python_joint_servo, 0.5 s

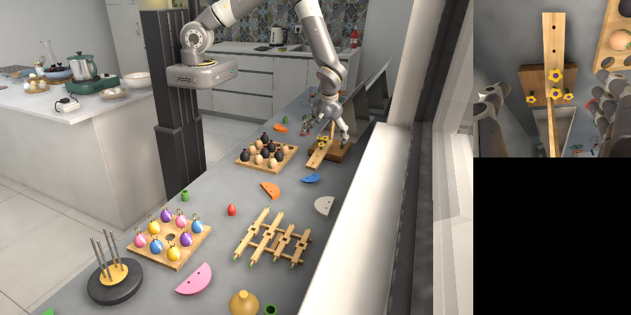R joints -23 53 -24 102 -110 -52 -17, 582 117 933, -6 29 -96, -98 14 10, 135, tips 0 -81 176, 30 78 178, 0 77 178, -30 77 178. Torso joints 922. Base. Camera 840 -1044 1451, -45 76 -48, 87 49 -3
arm.servo_j([-0.397, 0.925, -0.415, 1.787, -1.913, -0.903, -0.305])
arm.gripper.move(0.135)
arm.move_thumb(0.000, -0.081, 0.176)
arm.move_index(0.030, 0.078, 0.178)
arm.move_middle(0.000, 0.077, 0.178)
arm.move_ring(-0.030, 0.077, 0.178)
torso.move(0.922)
base.move(0.000, 0.000, 0.000)

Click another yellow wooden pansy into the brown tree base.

arm.servo_j([-0.331, 0.940, -0.382, 1.836, -1.853, -0.830, -0.498])
arm.gripper.move(0.104)
arm.move_thumb(0.000, -0.068, 0.177)
arm.move_index(0.030, 0.057, 0.178)
arm.move_middle(0.000, 0.056, 0.178)
arm.move_ring(-0.030, 0.056, 0.178)
